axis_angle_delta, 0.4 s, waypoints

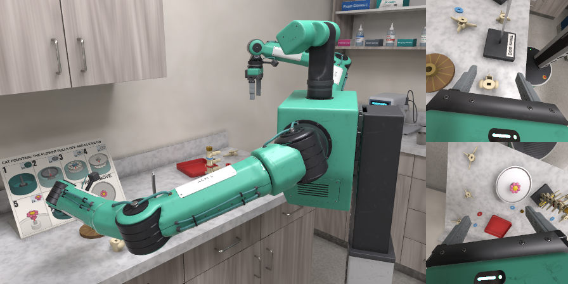R 369 -505 417, 0 0 -100, 0 100 0, 110. L 654 219 116, -31 -68 -67, -91 42 0, 78. Base. Camera -17 1098 679, 34 -90 -28, -94 -34 -3

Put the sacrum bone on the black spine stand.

right position: -0.2 0.1 0.0; rotation: -0.59 -0.80 -0.04 0.2
left position: -0.1 0.1 0.0; rotation: -0.01 -0.96 0.28 0.2
base: 2.5 -1.9 1.1
